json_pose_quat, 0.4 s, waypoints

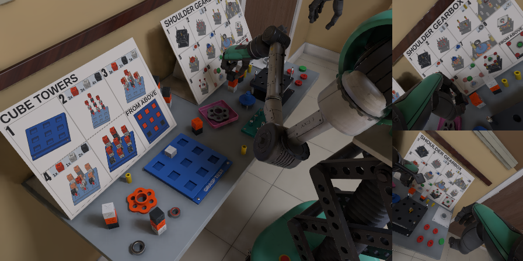R 432 -172 1034, 9 2 -100, 97 22 10, 40, tips 15 19 124, 21 74 125, 4 74 125, -12 75 122, -27 77 109. L 524 114 895, 14 6 -99, -93 -33 -16, 12, tips 15 -26 124, 15 -65 125, 6 -43 74, -10 -40 66, -21 -39 59. Camera -134 738 1519, 57 -41 -71, -58 -82 1
{"right": {"position": [0.432, -0.172, 1.034], "rotation": [0.031, 0.622, 0.782, 0.036], "gripper": 0.040, "thumb": [0.015, 0.019, 0.124], "index": [0.021, 0.074, 0.125], "middle": [0.004, 0.074, 0.125], "ring": [-0.012, 0.075, 0.122], "little": [-0.027, 0.077, 0.109]}, "left": {"position": [0.524, 0.114, 0.895], "rotation": [0.066, -0.816, 0.573, -0.042], "gripper": 0.012, "thumb": [0.015, -0.026, 0.124], "index": [0.015, -0.065, 0.125], "middle": [0.006, -0.043, 0.074], "ring": [-0.010, -0.040, 0.066], "little": [-0.021, -0.039, 0.059]}}

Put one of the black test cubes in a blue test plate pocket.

{"right": {"position": [0.431, -0.172, 1.034], "rotation": [0.032, 0.622, 0.781, 0.036], "index": [0.021, 0.075, 0.125]}, "left": {"position": [0.485, 0.209, 0.902], "rotation": [0.102, -0.811, 0.576, -0.036], "gripper": 0.000, "thumb": [0.016, -0.042, 0.121], "index": [0.017, -0.050, 0.121], "middle": [0.006, -0.043, 0.069], "ring": [-0.010, -0.040, 0.061], "little": [-0.020, -0.040, 0.056]}}
